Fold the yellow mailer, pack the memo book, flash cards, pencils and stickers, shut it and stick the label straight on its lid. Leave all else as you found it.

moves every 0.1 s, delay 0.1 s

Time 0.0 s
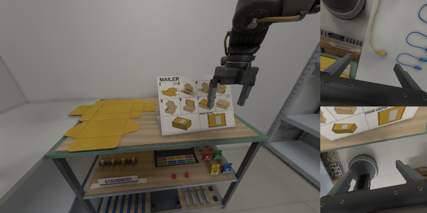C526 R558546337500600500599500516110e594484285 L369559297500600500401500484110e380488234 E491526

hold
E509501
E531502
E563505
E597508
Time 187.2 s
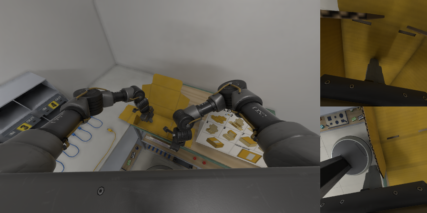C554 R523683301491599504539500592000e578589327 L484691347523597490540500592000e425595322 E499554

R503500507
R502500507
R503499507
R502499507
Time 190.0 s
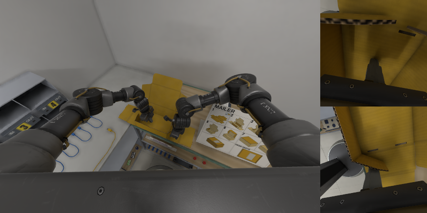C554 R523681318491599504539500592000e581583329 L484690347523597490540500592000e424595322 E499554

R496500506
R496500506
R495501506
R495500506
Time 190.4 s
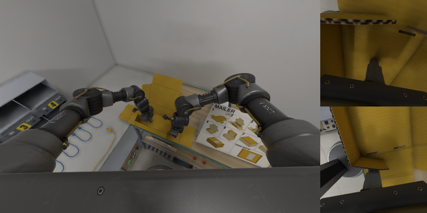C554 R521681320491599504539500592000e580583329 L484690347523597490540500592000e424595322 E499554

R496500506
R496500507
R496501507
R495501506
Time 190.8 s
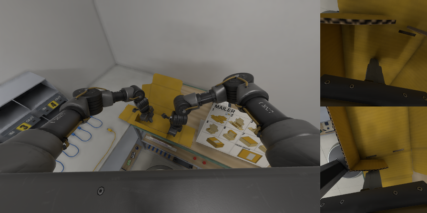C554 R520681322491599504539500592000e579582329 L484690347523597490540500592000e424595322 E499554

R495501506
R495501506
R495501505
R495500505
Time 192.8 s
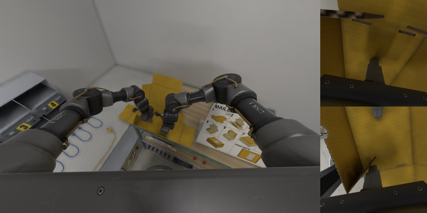C554 R509682325491599504539500592000e568584330 L484690347523597490540500592000e424595322 E499554

R493502499
R494501499
R494501499
R494501499
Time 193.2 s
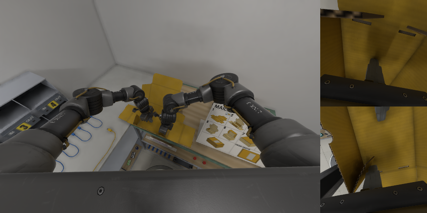C554 R506682324491599504539500592000e565584330 L484690347523597490540500592000e424595322 E499554

R494501499
R494501499
R495501499
R496501499
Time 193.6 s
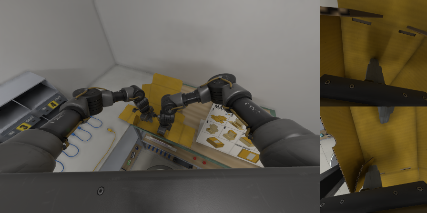C554 R504682324491599504539500592000e563584330 L484690347523597490540500592000e424595322 E499554

R498501500
hold
hold
hold
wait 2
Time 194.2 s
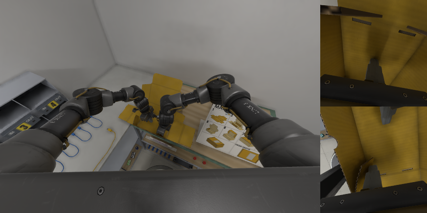C554 R503682323491599504539500592000e563584330 L484690347523597490540500592000e424595322 E499554

hold
R510501506499500500500
R521500509
R529498508
R529497501
R526498492
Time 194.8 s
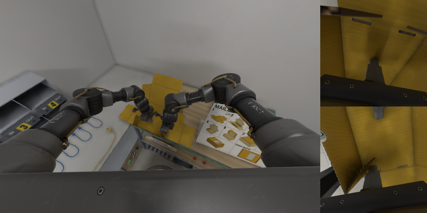C554 R511682325491599504539500592000e572583330 L484690347523597490540500592000e424595322 E499554

R522498485500499500500
R515490487500492500500
R510479494500486500500e510479504
R506472499499481500500
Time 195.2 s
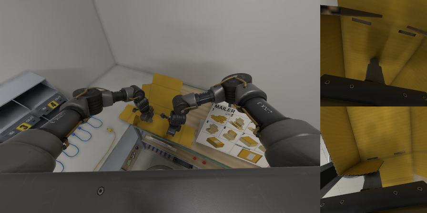C554 R519679321490599504533500594000e579580330 L484690347523597490540500592000e424595322 E499554

R505472499499480500500
R505472499499480500500
R504472500500480499514
R504481503500480499509
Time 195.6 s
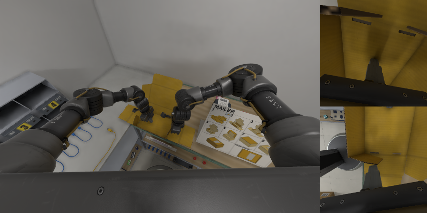C554 R521668320489599501507500600000e582570332 L484691347523597490540500592000e425595322 E499554

R504491505500479498516
R505498507500479498500
R504499508501478498517
R504499507501478499500e498490502
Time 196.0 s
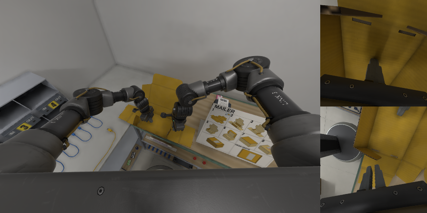C554 R523664321492600498479500598019e582566332 L484691347523597490540500592000e425595322 E499554

R504499506501479499508
R505498507501479498500
R505498507501479498508
R505499507501479498500
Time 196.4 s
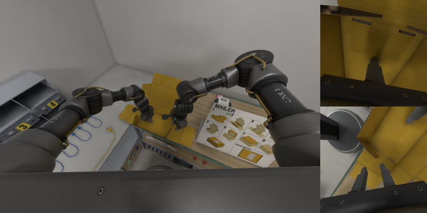C554 R525662324494600498452499587039e581562333 L484689347523597490540500592000e424595322 E499554

R505499506501478498508
R504499507501478498500
R504499508501479499509
R504500508501479499500
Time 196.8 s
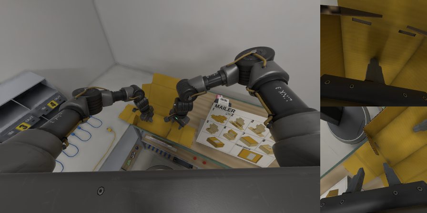C554 R527661326497600498428499569056e580560333 L484689347523597490540500592000e424595322 E499554

R505500507501479498508
R505499507501478498500e494490501
R505499507501479498504
R505500507500479499500
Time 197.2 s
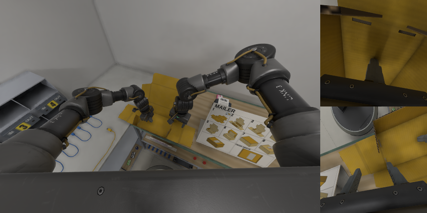C554 R529661328500600499413500549066e579558333 L484690347523597490540500592000e424595322 E499554

R504502507500479500504
R504503508500479500500
R505504508500479500504
R505504507500480500500
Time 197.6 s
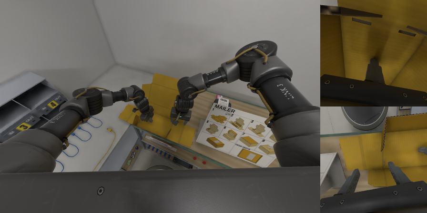C554 R531662331501600500402501519078e579556333 L484690347523597490540500592000e424595322 E499554

R504504507500480500504
R504503507500479500500
R504503508500479500504
R504503508500479500500e504503499
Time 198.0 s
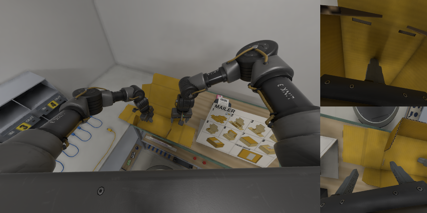C554 R532663334501600500400501491086e580555333 L484690347523597490540500592000e424595322 E499554

R504504508500479500504
R505504507500479500500
R505504507500479500504
R504503508500479500500
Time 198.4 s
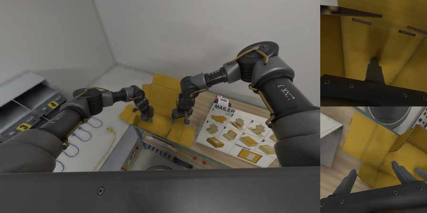C554 R534665336501600500407501463094e581556333 L484690347523597490540500592000e424595322 E499554

R504504508500479500504e504504499
R505504508500479500500
R505504507500479500504
R505504508500479500500e506507499
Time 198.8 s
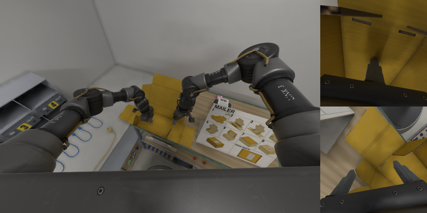C554 R536667339501600501422501438102e582558333 L484691347523597490540500592000e425595322 E499554

R504504507500480500504
R505504507499480500500
R504502508500479500504
R504504508500479500500e503503499 L499506500
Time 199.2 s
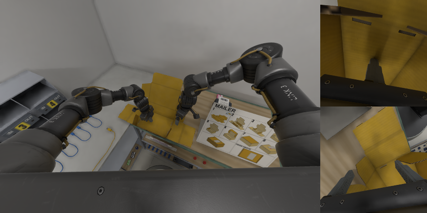C554 R537666341500600500442500419110e584557332 L484689347523597490540500592000e424594322 E499554

R504504507500480500500e507510498
R503503505500487500500 L499507500
hold
hold
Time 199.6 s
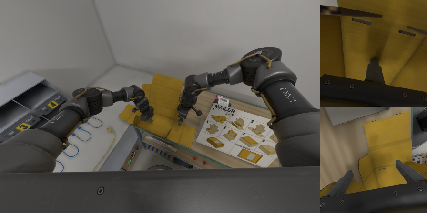C554 R539668343500600501462501408110e586560332 L484690347523597490540500592000e424595322 E499554

hold
hold
R500510501
R500519501
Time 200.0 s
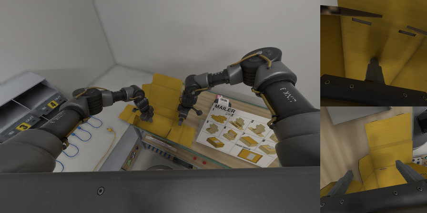C554 R539668343500600501461501408110e586561332 L484690347523597490540500592000e424595322 E499554

R500526501
R500526502
R501526502
R500524502499500500500
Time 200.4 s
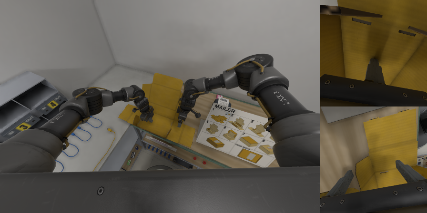C554 R539677343500600501461501408110e584569331 L484690347523597490540500592000e424595322 E499554

R500516501
R500507501
hold
hold
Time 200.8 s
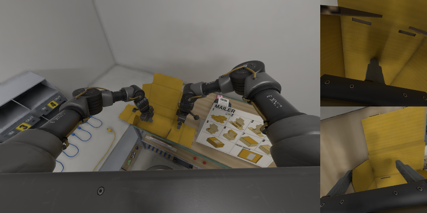C554 R539682343500600500461500408110e583572331 L484690347523597490540500592000e424595322 E499554

R499501500
R498502498501501500500
R497502496
R497501495
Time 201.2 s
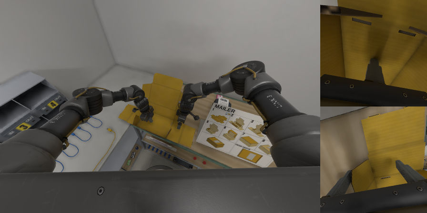C554 R539683343500600501461501408110e583572331 L484690347523597490540500592000e424595322 E499554

R498500495
R498500495
R498500495500500501500
R497500495
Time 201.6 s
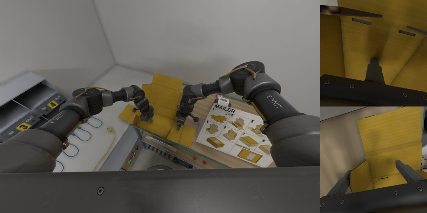C554 R538682341500600501461501408110e583572331 L484690347523597490540500592000e424595322 E499554

R498500495
R497500495
R497500495
R497500495500500501494
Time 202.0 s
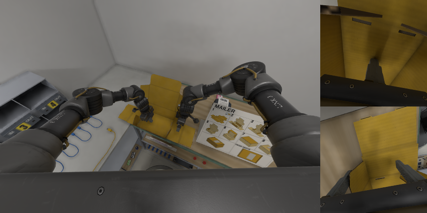C554 R537682338500600501461501408110e584572331 L484690347523597490540500592000e424595322 E499554

R496500496
R496500496
R495500496
R495499496500500500489
